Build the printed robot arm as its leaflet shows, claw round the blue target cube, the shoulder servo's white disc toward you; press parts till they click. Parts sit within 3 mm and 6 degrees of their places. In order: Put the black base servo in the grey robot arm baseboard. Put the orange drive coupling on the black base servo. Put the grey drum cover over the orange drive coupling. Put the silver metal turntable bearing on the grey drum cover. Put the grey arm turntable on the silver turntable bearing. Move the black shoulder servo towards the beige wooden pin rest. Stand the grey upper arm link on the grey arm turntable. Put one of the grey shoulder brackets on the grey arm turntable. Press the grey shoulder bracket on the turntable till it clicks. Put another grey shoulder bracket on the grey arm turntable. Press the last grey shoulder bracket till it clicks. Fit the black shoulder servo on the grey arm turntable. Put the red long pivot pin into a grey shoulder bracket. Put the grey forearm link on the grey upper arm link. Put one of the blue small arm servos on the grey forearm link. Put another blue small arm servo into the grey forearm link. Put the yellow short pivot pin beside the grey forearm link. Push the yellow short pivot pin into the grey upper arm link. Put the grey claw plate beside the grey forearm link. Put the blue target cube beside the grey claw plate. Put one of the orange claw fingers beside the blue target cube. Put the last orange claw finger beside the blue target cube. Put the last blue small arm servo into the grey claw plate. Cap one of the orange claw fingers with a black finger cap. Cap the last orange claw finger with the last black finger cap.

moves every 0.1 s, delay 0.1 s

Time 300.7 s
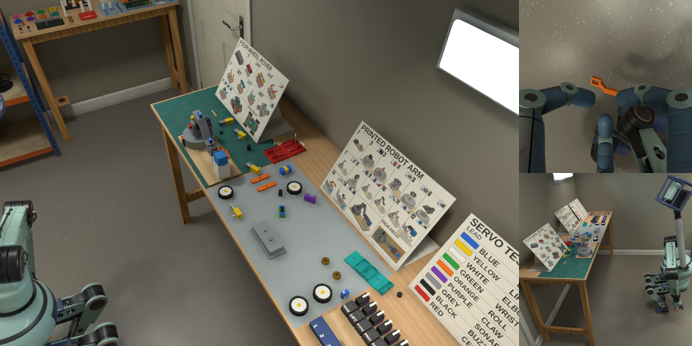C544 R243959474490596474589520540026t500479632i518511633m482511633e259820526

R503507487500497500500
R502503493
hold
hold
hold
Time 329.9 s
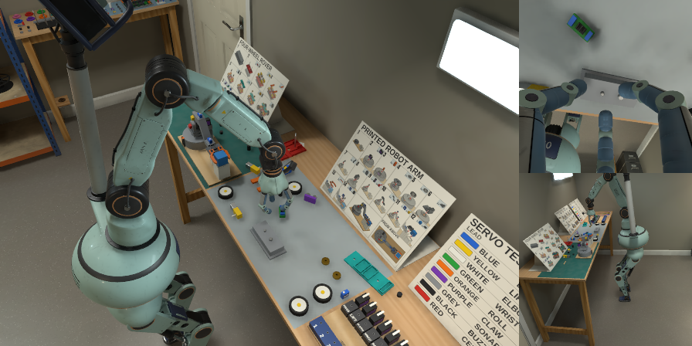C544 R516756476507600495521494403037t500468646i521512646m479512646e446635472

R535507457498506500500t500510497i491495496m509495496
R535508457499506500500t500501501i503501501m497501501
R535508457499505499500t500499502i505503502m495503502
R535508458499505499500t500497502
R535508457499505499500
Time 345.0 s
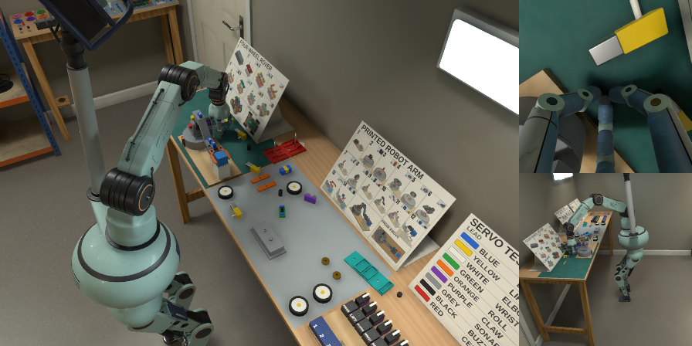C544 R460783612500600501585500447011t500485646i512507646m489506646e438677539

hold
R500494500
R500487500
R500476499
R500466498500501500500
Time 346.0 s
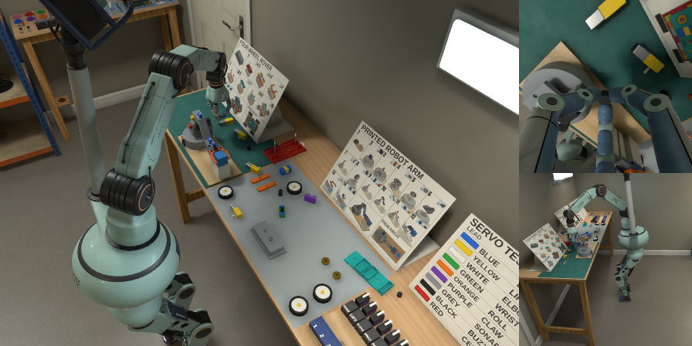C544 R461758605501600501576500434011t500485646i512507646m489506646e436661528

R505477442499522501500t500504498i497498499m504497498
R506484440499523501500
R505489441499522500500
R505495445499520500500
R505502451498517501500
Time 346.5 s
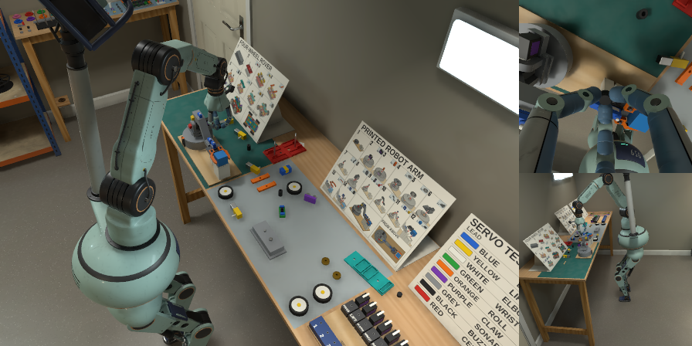C544 R463746571500600501539501408011t500486646i512507646m489506646e434640504

R504511463498512501500
R502517475499508500500
R501516487
R501512495499501500500
R500507499
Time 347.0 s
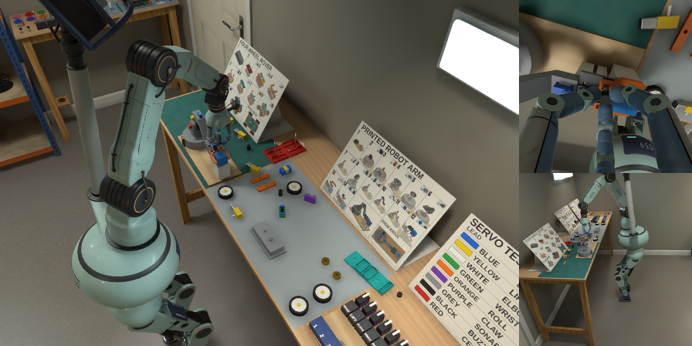C544 R464752557499600500523500403011t500486646i512507646m489506646e433636496

R500502500
hold
hold
R500502500
R500504501
R500505501
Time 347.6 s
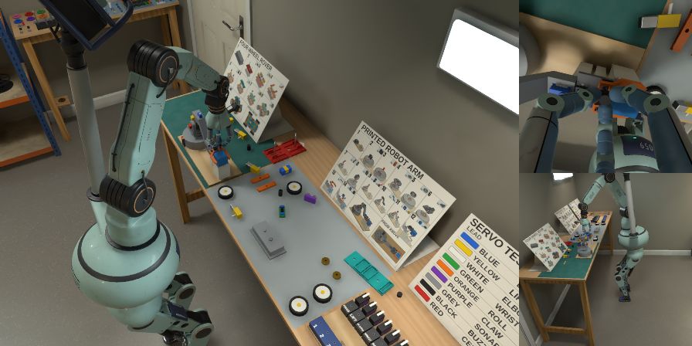C544 R465753556499600500523500403011t500486646i512507646m489506646e434636497

R500504500
R500505499
R500505499
R500504500
hold
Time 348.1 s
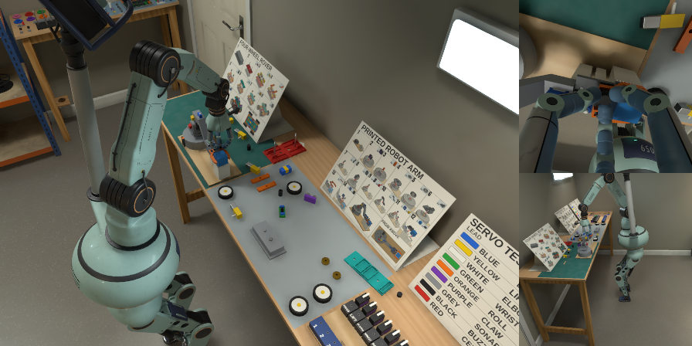C544 R465756556499600500523500403011t500486646i512507646m489506646e434637498

hold
hold
Rt500503499m504498498
Rt500501499i498499499m502499499
Rt500499500i501500500m499500500
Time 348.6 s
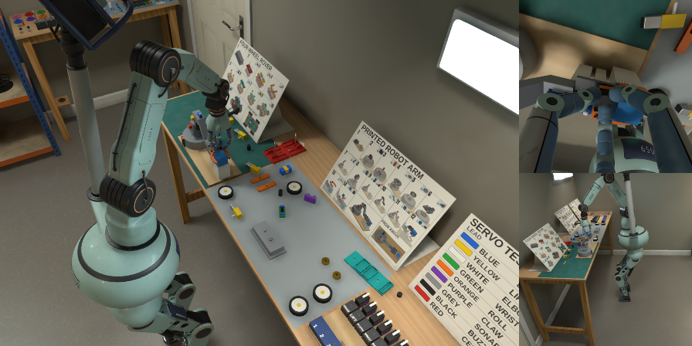C544 R465756557499600500523500403011t500486646i512507646m489506646e435637498

Rt500498500i502501500m498501500
R500499500t500499500
R500498500
R500494500501500499500m499501500
R500490500m499501500
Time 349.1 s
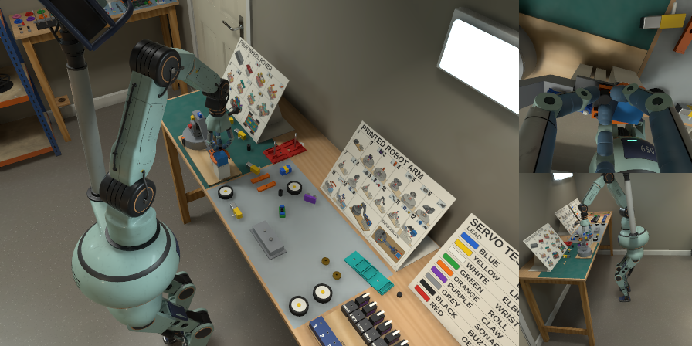C544 R465756556499600500523500403015t500484646i514507646m487507646e434637498

Ri501501500m499501500
R500497501
Rt500499500
R500500500
Rt500503500i496498500m504498500
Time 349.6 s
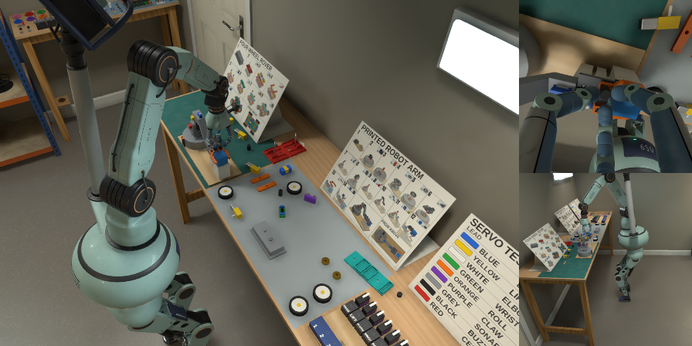C544 R465753557500600501523501403017t500484646i515508646m486508646e433636496

hold
Rt500503501m504498500
Rt500503501i496498500m503498500
Rt500500501i499500500m501500500
Rt500504498i495497497m505497497
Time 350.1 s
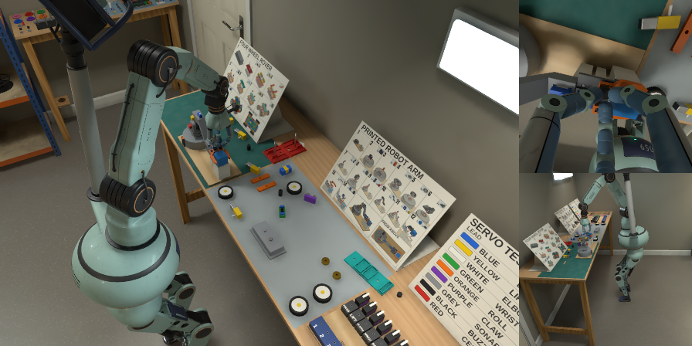C544 R465753557500600501523501403008t500487647i510506646m490506647e433636496

Rt500501500i499500500m500499500
Rt500504498i496498498m504498498
Rt500503499i497498499m503498499
R500501500i496498498m504498498
R500502500
R500503500t500502499
R500504500t500501500i499499500m501499500
R500504500
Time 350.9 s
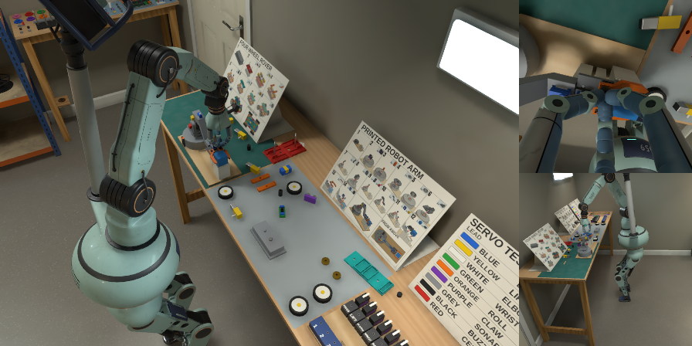C544 R465754557500600501523500403000t500491645i507504645m493504645e434636497

R500505500
Rm502500500
Rt500503499i497499499m503499499
hold
hold
R500497500
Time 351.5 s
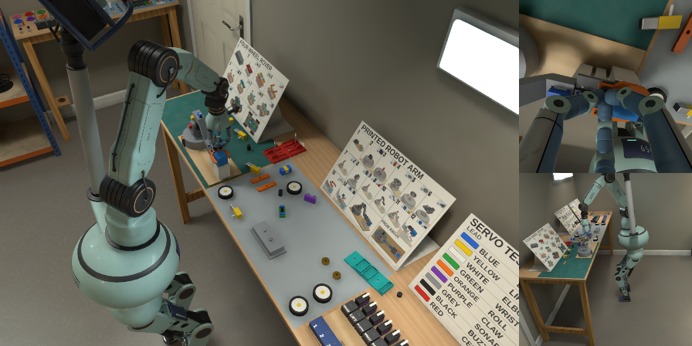C544 R465754556500600501523501403000t500491646i507504645m493503645e434636497

R500488500
R500479500t500498501i502501502m498501502
R500475499m498501501
R500481500
hold
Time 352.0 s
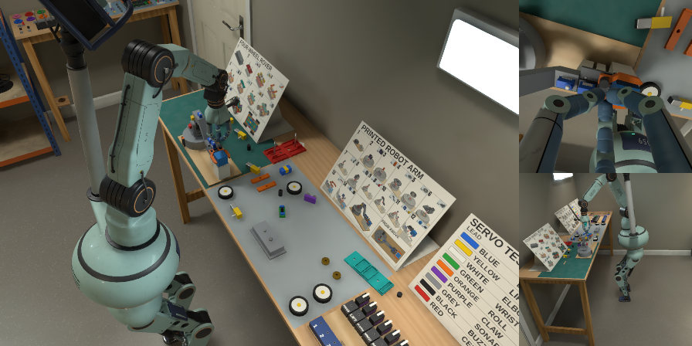C544 R465746556500600501523501403003t500490647i509505647m492504646e431634493

hold
R500500500
B501498500
B502494500
B503488500
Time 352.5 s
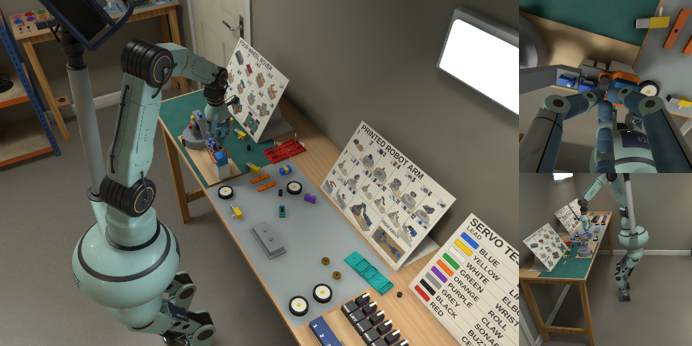C544 R465745556500600501523500403004t500490647i509505647m492505646e431634492

B505482500
B507477500
B508473500
B509470500
B510467500
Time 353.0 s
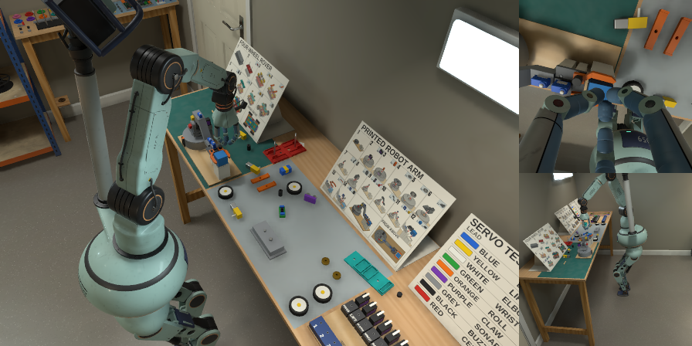C544 R473745548500600500523500403004t500490647i509505647m492505646e439634484

B510465500
B510464501
B510464501
B511465500
B510466500
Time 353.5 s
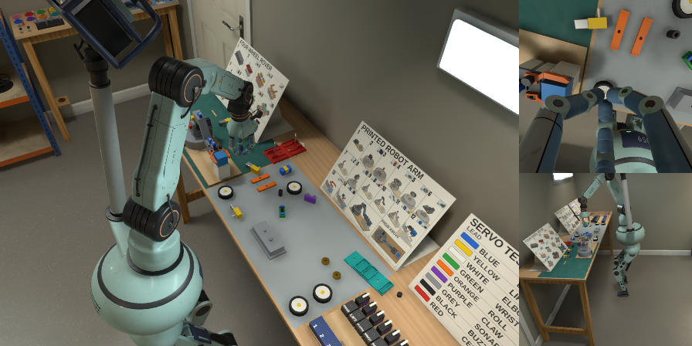C544 R487745533500600501523501403004t500490647i509505647m492505646e452634471

B509469500
B508472500
B507476500
B506482500
B504487500
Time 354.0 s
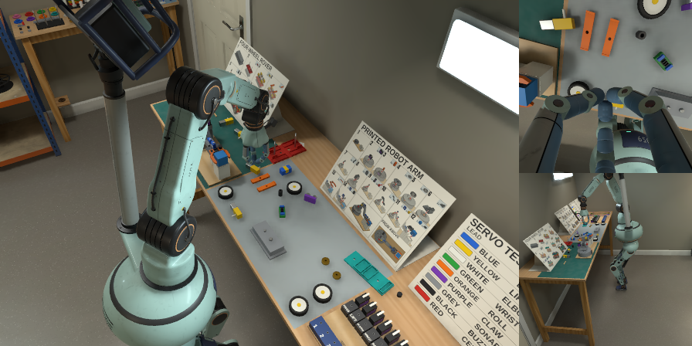C544 R498745522500600501523501403004t500490647i509505647m492505646e464634459

B502492500
hold
hold
hold
hold
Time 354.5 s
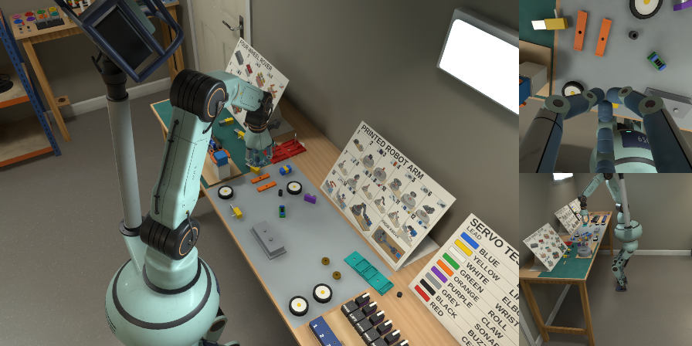C544 R500745520500600501523501403004t500490647i509505647m492505646e467634456

hold
hold
hold
R502496498t500498500i502501499m498501500
R506492494t500491500i508505499m492505500
R515493485500498500500i508505500
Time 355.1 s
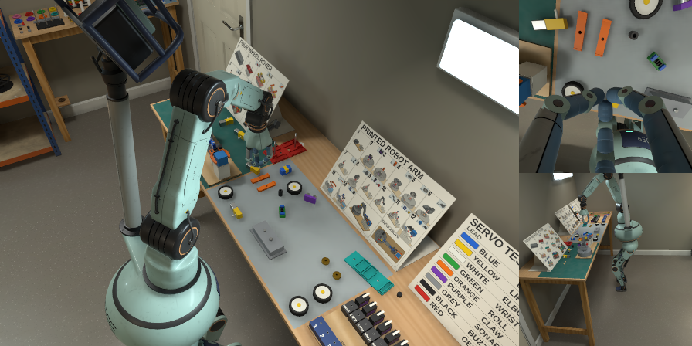C544 R501744520500600501523500403004t500489647i509505647m491505646e467634455

R525497476500496500500
R535503468500493500500
R541509462500489500500
R544512458500485500500
R545513456499482499500
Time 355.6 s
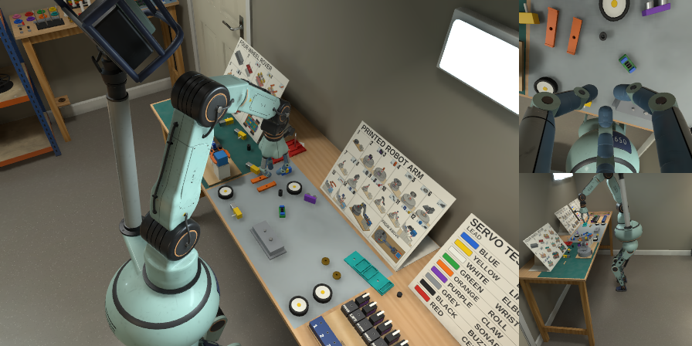C544 R515744506500600501534501406022t500481647i517510647m484510646e469633450

R545513457499482499500
R545513457500482499500
R546513457500482499500
R545513457499482499500
R546513457499482499500
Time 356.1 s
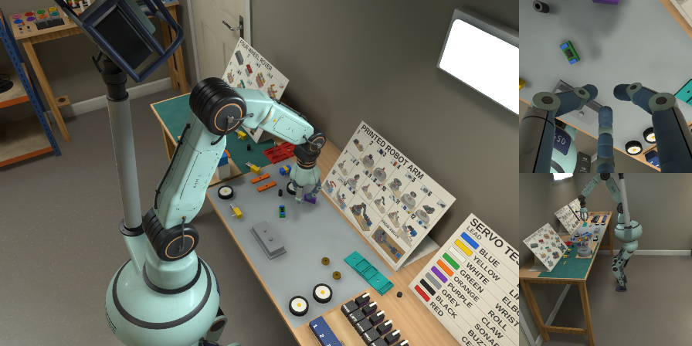C544 R539751482500600501562501422022t500481647i517510647m484510646e480635446

R546513457499482499500
R545513457499482499500
R545514457499482499500
R546514457500482499500
R546513457500482499500
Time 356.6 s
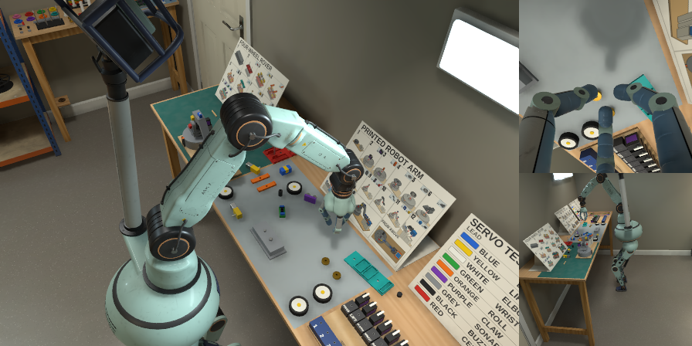C544 R561757460500600500583500444022t500481647i517510647m484510646e495643441

R545513457499482499500
R545513458499481499500
R546513458500482499500
R546514458500483499500
R542514460499485499500
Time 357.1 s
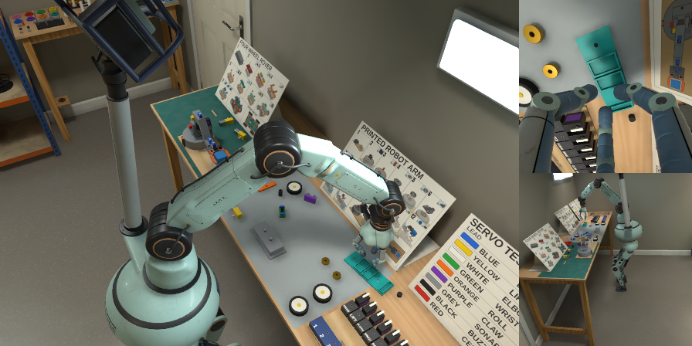C544 R587765434500600501598500478022t500481647i517510647m484510646e513658432

R537514465499489499500
R530515472499493499500
R523516479500496499500
R514514488
R507511495
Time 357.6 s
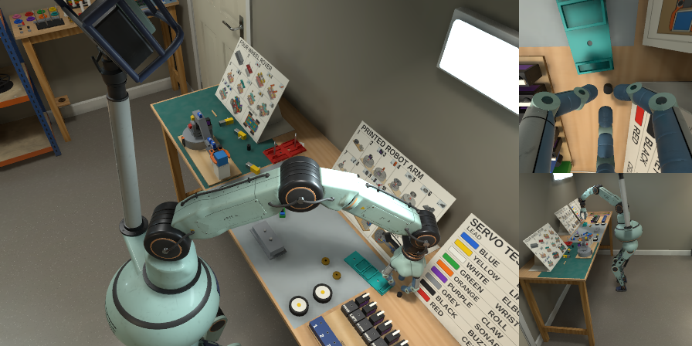C544 R605772416500600500600500497022t500481647i517510647m484510646e525676423

R502506499
R500502500
hold
hold
R500504500
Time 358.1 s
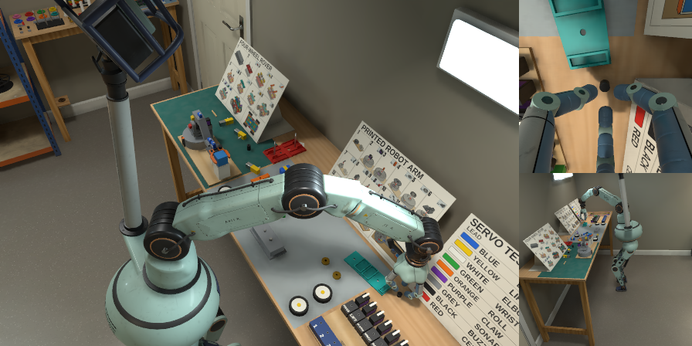C544 R607775414501600500600499497022t500481647i517510647m484510646e527679422

R499509500
R499511500
R499512500
R500511500
R500510500
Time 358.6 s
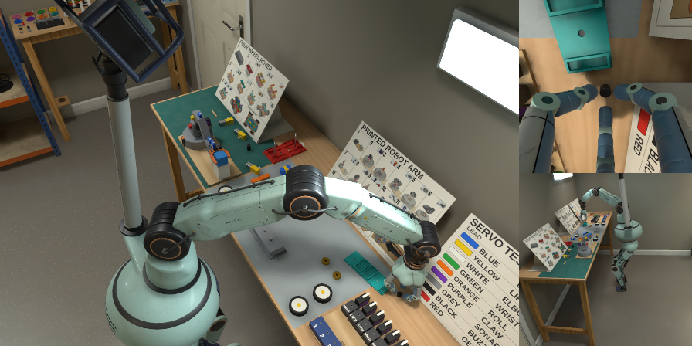C544 R606780414501600500600499497022t500481647i517510647m484510646e528680422

R500506500
R500504500
hold
hold
hold
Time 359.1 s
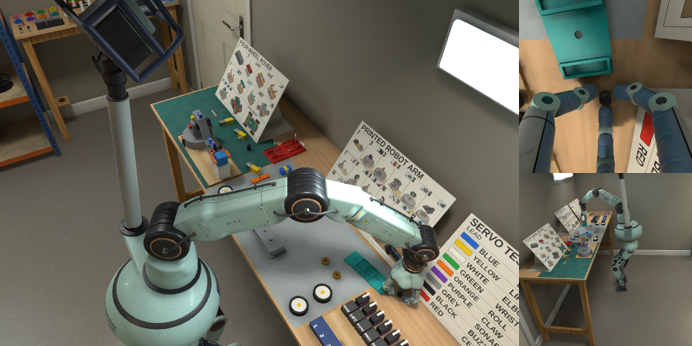C544 R606783414501600500600499497022t500481647i517510647m484510646e528682422

Rt500505500i495497500m504498500
hold
Rt500505500m504498500
Rt500504500i496497500m504497500
Rt500502499i497498498m502499499
Rt500504498i494497497m505497497
hold
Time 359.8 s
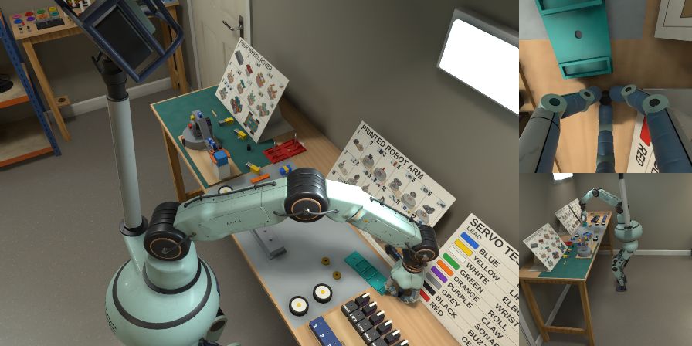C544 R606783414501600500600499497012t500486647i512507647m487507647e528682422

hold
R500495500
R500487500
R500476500
R499468501
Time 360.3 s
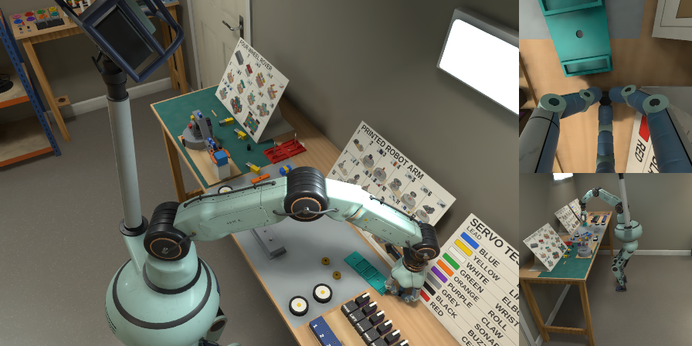C544 R606780414501600500600499497011t500487646i512507646m488507646e528681422

R493468506
R486473513500499500500
R474479524500497500500
R463483533500495500500
R455487539500493501500
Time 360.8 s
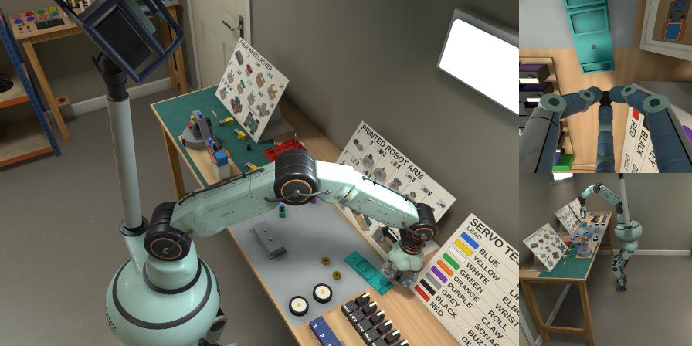C544 R600766420502600500600498499011t500487646i512507646m488507646e520667425

R453491541500491501500
R452494543500490501500
R452495543500489500500
R452495542500489500500
R452495542500489501500
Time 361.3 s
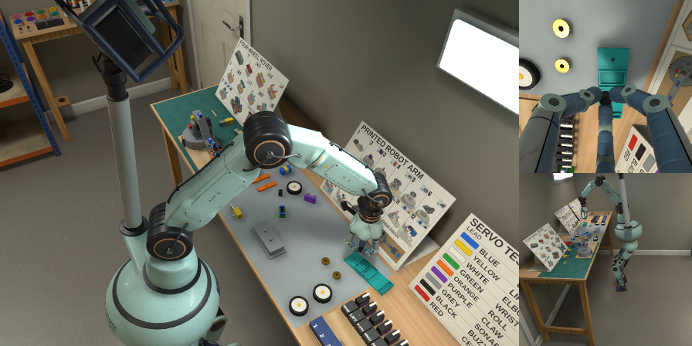C544 R576761443502600500599498515011t500487646i512507646m488507646e503649436

R452495542500489501500
R452495543500489501500
R452495543501489501500
R453495543501489501500
R453495543500490501500
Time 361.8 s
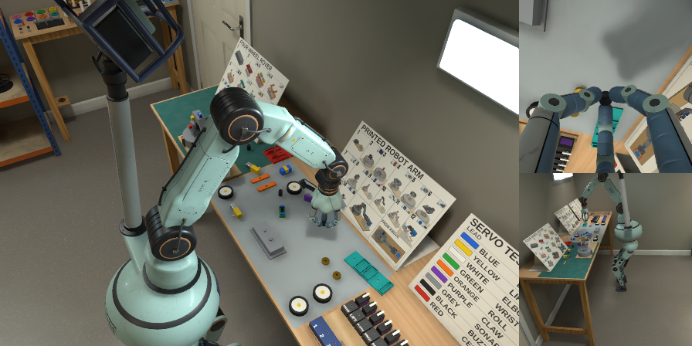C544 R550758466503600500593498535011t500487646i512507646m488507646e487639444

R452495543500490501500
R453495542500489501500
R452494543501489501500
R452495544501489501500
R453495543501489501500
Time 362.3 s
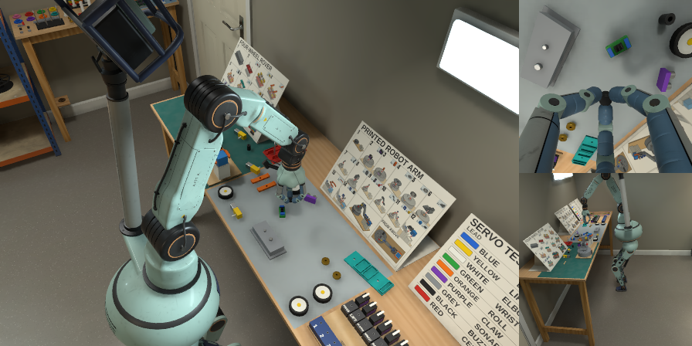C544 R524755490503600500585498553011t500487646i512507646m488507646e474634448

R452495544500489501500
R452495544500489501500
R452495544501489501500
R453495544501490501500
R452495544500490500500
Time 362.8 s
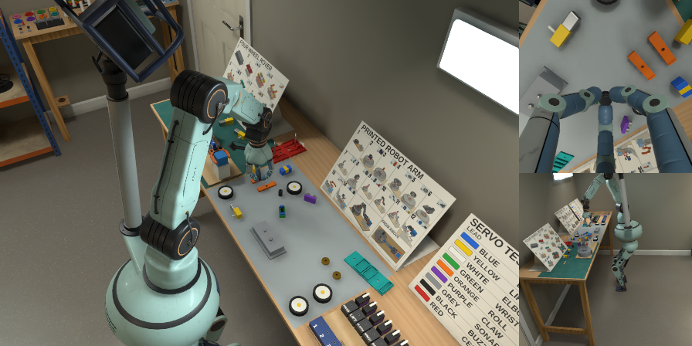C544 R499753513503600500572498569011t500487646i512507646m488507646e467633455

R453495543500489500500
R452495544501489501500
R452496544501490501500
R454497542500493501500
R458499538500495501500
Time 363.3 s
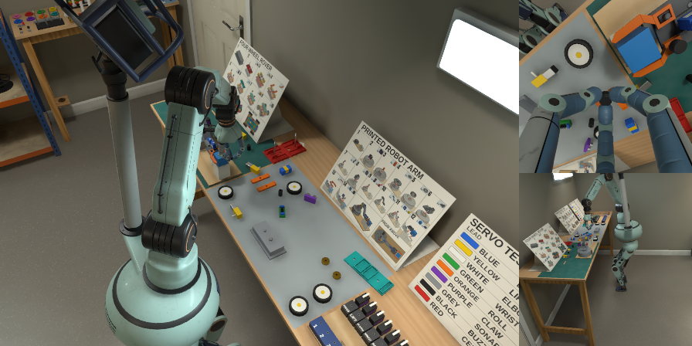C544 R473750537503600501557498582011t500487646i512507646m488507646e460637467

R466502532501497501500
R474506523501498501500
R484509514
R493509507
R498505503
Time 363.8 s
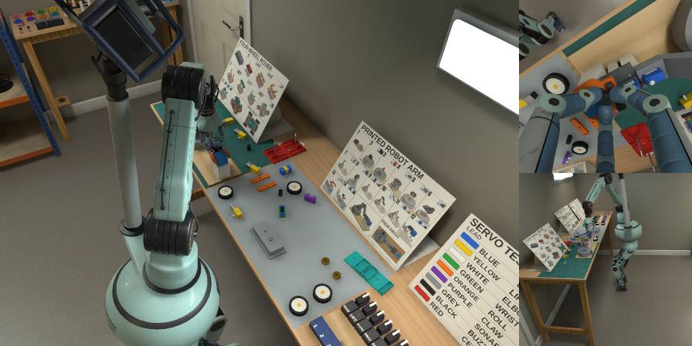C544 R457752552502600501553498585011t500487646i512507646m488507646e455643478

hold
hold
R501502500
R501504500500500501500
R500505500
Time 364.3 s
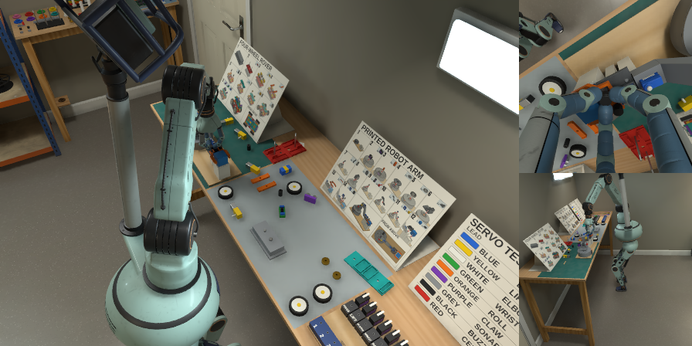C544 R456753553502600501553498585011t500487646i512507646m488507646e455643479

R500505500
R500505500
R500505500
hold
R500501500
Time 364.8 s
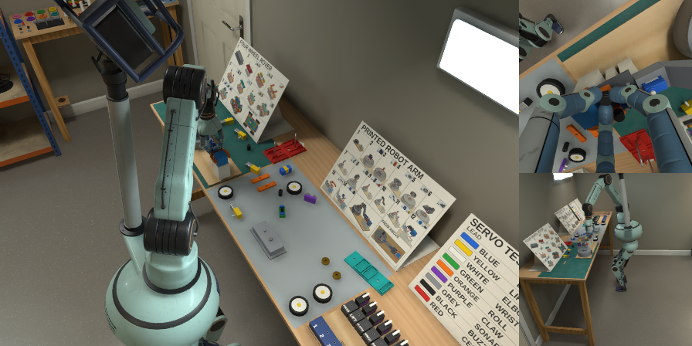C544 R456756553501600501553499585011t500487646i512507646m488507646e455644480

Rt500504498i496497497m504498498
hold
hold
hold
Rt500502499i497498499m502499499
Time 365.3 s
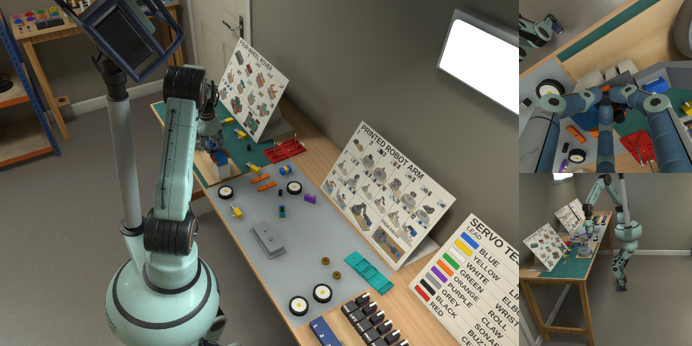C544 R456756553501600501553499585011t500487646i512506646m488507646e455644480

Rt500501500i499500500m501500500
Rt500498500i501501500m499501500
Rt500498500i501501500m498501500
hold
R500498500
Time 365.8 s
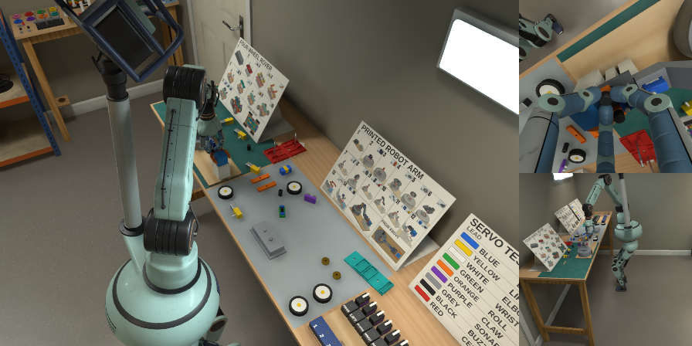C544 R456756552501600501553499585014t500485646i513507646m487508646e455644480

R500494500t500499500i501500500m500499500
R500490500i501501500m500499500
R500492500500500501500t500499500m500500501
Rt500499500
hold
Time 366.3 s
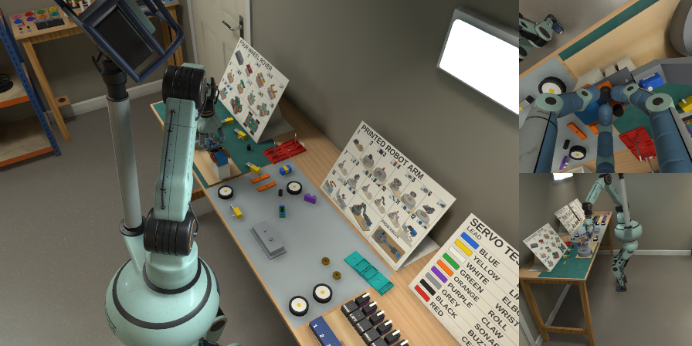C544 R456753552500600501553499585016t500484646i514508646m486508646e455643479

hold
Rt500504500i496498500m505497499
hold
Rt500504500i496498500m505497499
Rt500501500i499499500m501499500
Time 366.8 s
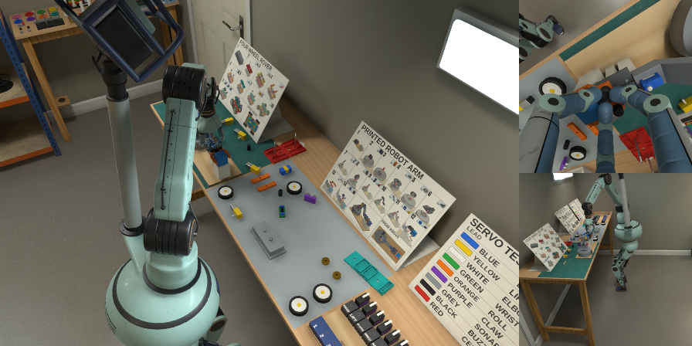C544 R456753552500600501553499585010t500487646i511507646m489506646e455643479

Rt500504498i495497497m505497497
Rt500502500i498499500m501499500
Rt500502499i497498498m503498498
Rt500502500i497498499m503498499
Rt500498501i502501501m498501501
Rt500501500i498499500m502499500
Rt500503499i497498499m503499499
Ri496498498m504498498
Rt500501500i499500500m501500500
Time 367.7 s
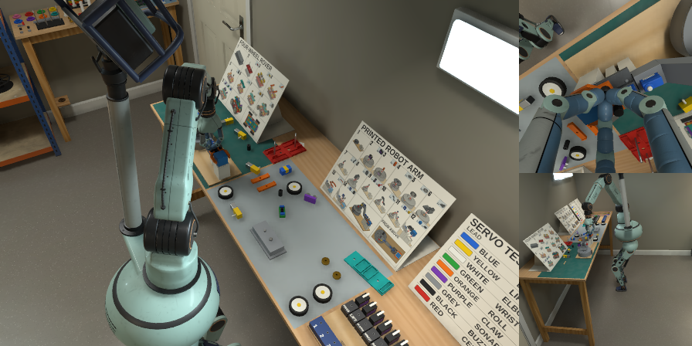C544 R456753552500600501553499585000t500491646i507504645m493504645e455643479

Rt500499501i502501501m498501501
hold
R500501501i501501501
R500503501
R500504500
R500504499
R500504499
R500505500
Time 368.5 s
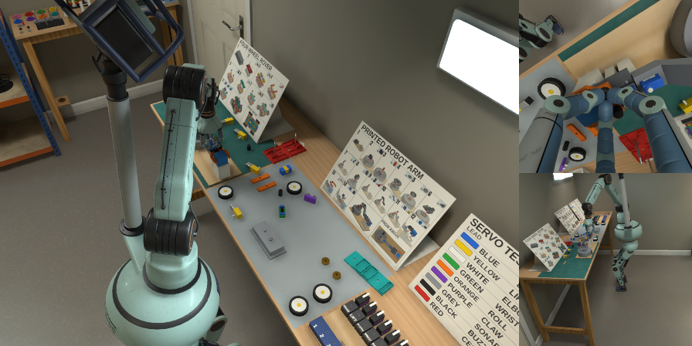C544 R456754553500600501553499585003t500490646i509505647m492505646e455644480

Rm499500501
hold
Rt500499501
R500504500499500500500m499501502
hold
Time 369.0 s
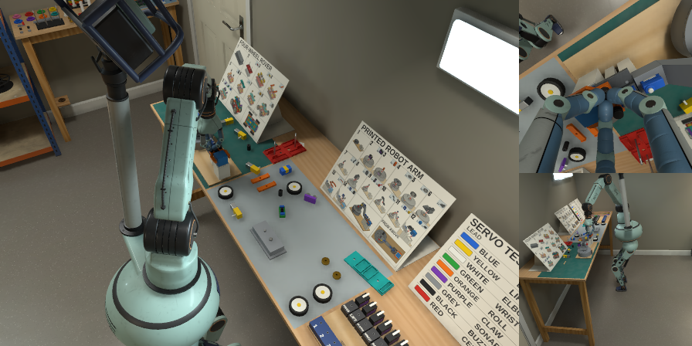C544 R456755553500600501553499585003t500491646i509505647m492505646e455644480

hold
R500497500500500500500t500486500i511506499m487508501
R500488500t500471499i524514499m473515501
R499478500t500465499i531518499m467519499
R498472501t500476499i523513500m478513499
